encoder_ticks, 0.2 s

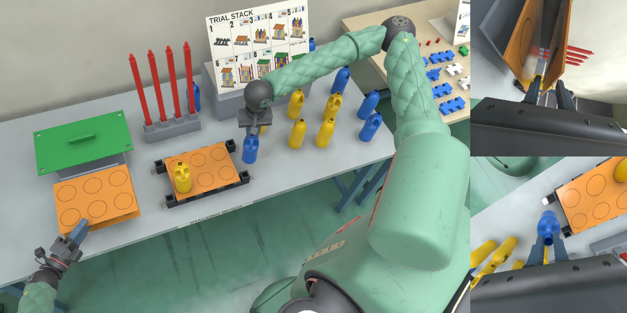R joints 93 54 -100 128 -94 83 -67, 596 -193 953, 0 0 -100, 62 78 0, 18. L joints 85 67 -123 89 29 57 132, 764 407 861, 34 -94 0, 0 0 100, 30. Torso joints 669. Base. Camera 149 414 1997, 34 -40 -85, -71 -70 4
3102,2664,913,3507,979,2994,1280,18,3011,2805,648,3060,2374,2695,3554,30,669,0,0,2048

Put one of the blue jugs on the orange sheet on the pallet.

3107,2587,926,3472,995,2999,1225,0,3005,2803,649,3058,2376,2697,3548,30,676,0,0,2047
